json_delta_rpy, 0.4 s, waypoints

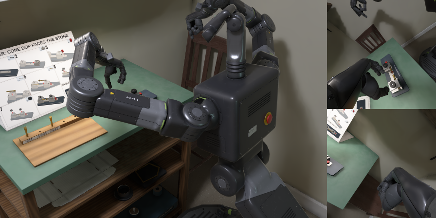R 431 -235 253, 0 -1 -100, 100 0 0, 0, tips 22 44 80, 18 48 125, 6 44 75, -10 40 66, -22 38 59. L 500 164 143, 0 0 -100, -4 100 0, 40, tips 15 -19 124, 24 -74 125, 7 -75 125, -10 -40 66, -22 -39 59. Camera -457 897 810, 57 -61 -55, -72 -69 2

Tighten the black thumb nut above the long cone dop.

{"right": {"position": {"x": 0.2, "y": 0.2, "z": 0.4}, "rotation": {"roll": 0.4, "pitch": -0.2, "yaw": 0.1}, "thumb": {"thumb_x": -0.2, "thumb_y": 0.1, "thumb_z": 0.3}, "index": {"index_x": -0.4, "index_y": 0.7, "index_z": -0.2}, "middle": {"middle_x": 0.2, "middle_y": -0.5, "middle_z": 0.3}, "ring": {"ring_x": 0.0, "ring_y": 0.0, "ring_z": 0.6}, "little": {"little_x": 0.0, "little_y": 0.0, "little_z": -0.1}}, "left": {"position": {"x": 0.6, "y": 1.0, "z": 6.0}, "rotation": {"roll": 0.1, "pitch": 0.0, "yaw": -0.3}, "thumb": {"thumb_x": 0.4, "thumb_y": -0.3, "thumb_z": 0.1}, "index": {"index_x": 0.2, "index_y": -0.8, "index_z": 0.2}, "middle": {"middle_x": 0.1, "middle_y": 0.0, "middle_z": 0.0}, "ring": {"ring_x": 0.0, "ring_y": 0.0, "ring_z": 0.2}, "little": {"little_x": 0.3, "little_y": -0.1, "little_z": -0.5}}}
